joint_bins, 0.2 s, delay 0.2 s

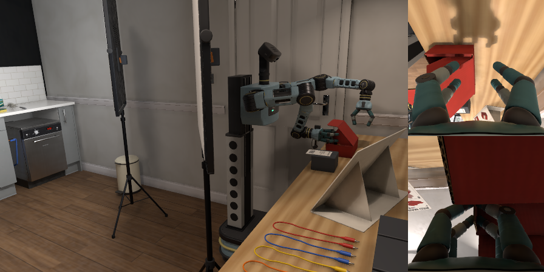R joints 103 -10 -139 114 24 -110 62, 482 -18 928, 99 -10 -4, 10 99 5, 0, tips 18 -8 130, 19 4 130, -19 6 128, -19 -7 130. L joints 104 32 -105 63 -64 84 25, 585 185 972, -3 -23 -97, 100 -6 -2, 57, tips 18 37 131, 19 -36 131, -19 -37 131, -19 37 131. Torso joints 650. Base. Camera 710 -1806 1392, -50 83 -25, 86 51 -4

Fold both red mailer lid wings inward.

128 128 128 128 128 128 128 0 128 128 128 128 128 128 128 128 128 128 128 128 125 107 127 117 125 129 139 131 128 128 128 128 128 128 128 128 128 128 128 128 128 128 128 128
